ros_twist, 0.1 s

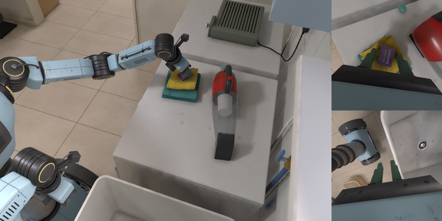R 368 -51 113, -1 0 -100, 99 -14 -1, 22. L 544 601 86, 31 43 -85, 81 -58 0, 58. Camera 724 -198 858, -19 58 -79, 94 33 1

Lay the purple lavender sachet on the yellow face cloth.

right_twist: {linear: {x: 0.000, y: 0.000, z: 0.000}, angular: {x: 0.00, y: 0.00, z: 0.00}}
right_gripper: {position: 0.022}
left_twist: {linear: {x: -0.056, y: -0.035, z: 0.105}, angular: {x: 0.14, y: -0.14, z: 0.00}}
left_gripper: {position: 0.058}
